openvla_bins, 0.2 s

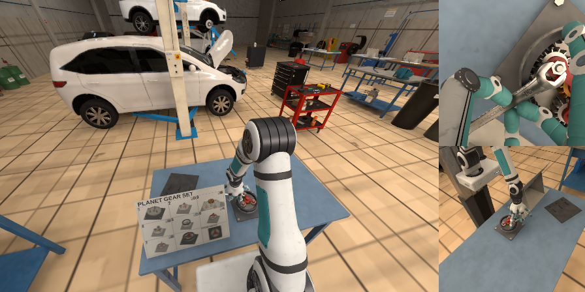R 95 300 911, 7 67 74, -4 74 -67, 12, tips 0 -14 132, 89 -29 145, 8 11 133, -8 11 132, -89 -29 145. Base. Camera 883, 0 -78 -63

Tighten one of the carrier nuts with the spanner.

133 128 129 128 128 128 0 128 128 128 128 128 128 128 128 128 128 128 128 128 128 128 128 128 128
